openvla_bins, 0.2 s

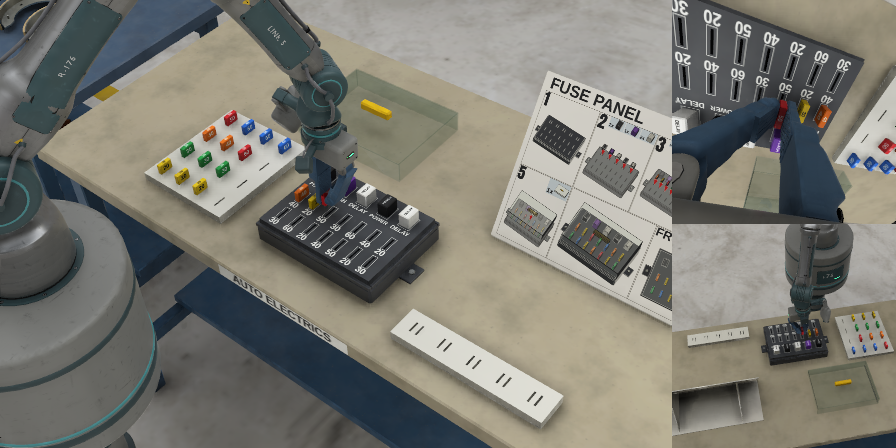R -16 -50 1669, 5 69 72, -76 -45 48, 8. Base. Camera 1221, -8 -71 -70

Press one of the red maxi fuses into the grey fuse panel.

128 128 128 128 128 128 0 128 128 128
